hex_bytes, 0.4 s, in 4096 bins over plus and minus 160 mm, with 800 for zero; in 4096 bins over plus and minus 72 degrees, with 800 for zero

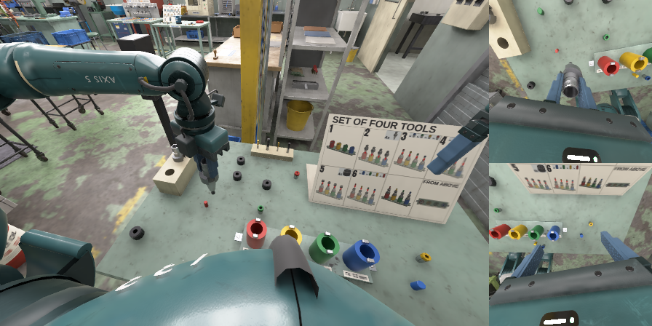R 393 216 204, 0 100 0, 100 0 5, 110. L -88 302 273, 0 100 0, 82 0 -58, 27. Base. Head 12 46. Camera 1315, 0 72 70, 100 0 0

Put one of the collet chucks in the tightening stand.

800800800800800800000813B6B79C7FA7FF9C6D59800800800800800
